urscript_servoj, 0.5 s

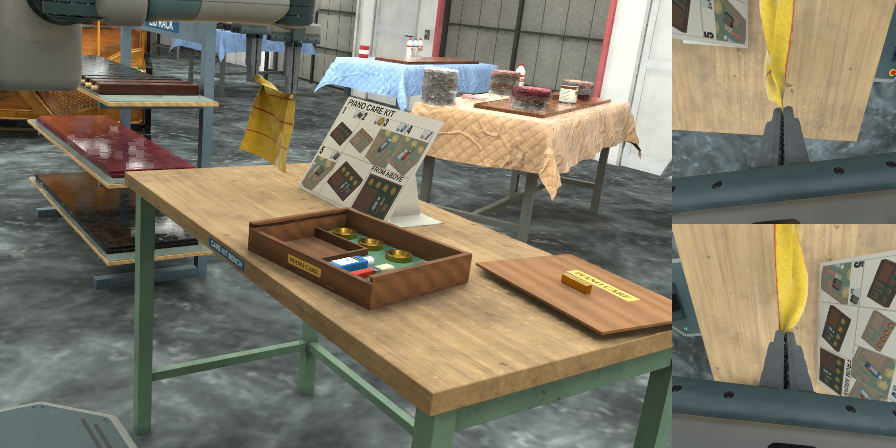R joints 91 8 -83 71 88 -98 -14, 686 12 300, 0 -1 -100, 98 -22 0, 3. L joints 96 35 -92 85 95 -92 -28, 687 223 303, 0 0 -100, -98 -20 0, 3. Torso joints 841. Base. Camera -317 -1676 526, 55 79 -28, 83 -55 9
servoj([1.5905, 0.1457, -1.4431, 1.2466, 1.5383, -1.7059, -0.2482]) # right
rq_move(250) # right
servoj([1.6825, 0.6111, -1.5977, 1.4801, 1.6549, -1.6105, -0.4970]) # left
rq_move(250) # left
set_torso([0.841])
set_base([0.000, 0.000, 0.0000])

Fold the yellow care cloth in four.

servoj([1.5909, 0.1457, -1.4442, 1.2464, 1.5376, -1.7071, -0.2485]) # right
rq_move(246) # right
servoj([1.6831, 0.6111, -1.5989, 1.4803, 1.6537, -1.6111, -0.4973]) # left
rq_move(255) # left
set_base([0.000, 0.000, 0.0001])
